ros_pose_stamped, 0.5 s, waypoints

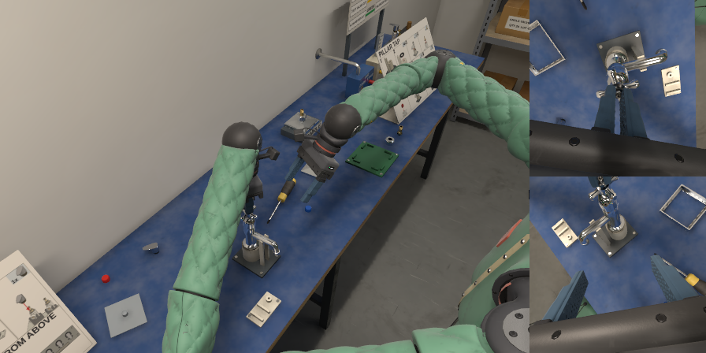R 633 7 218, 27 50 -82, 88 -48 -1, 80. L 702 133 210, -1 1 -100, -86 50 1, 8. Base. Camera 232 652 965, 45 -57 -68, -80 -60 -3
right_pose: {position: {x: 0.6329, y: 0.0071, z: 0.2184}, orientation: {x: -0.822, y: -0.484, z: -0.258, w: 0.155}}
right_gripper: {position: 0.0802}
left_pose: {position: {x: 0.7025, y: 0.1330, z: 0.2102}, orientation: {x: 0.498, y: -0.867, z: -0.008, w: 0.001}}
left_gripper: {position: 0.0078}
base: {forward: 0.0000, left: 0.0000, turn_left: 0.000}

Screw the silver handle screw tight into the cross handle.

right_pose: {position: {x: 0.6328, y: 0.0072, z: 0.2184}, orientation: {x: -0.822, y: -0.484, z: -0.258, w: 0.155}}
left_pose: {position: {x: 0.7027, y: 0.1329, z: 0.2104}, orientation: {x: 0.501, y: -0.865, z: -0.008, w: 0.001}}
left_gripper: {position: 0.0119}
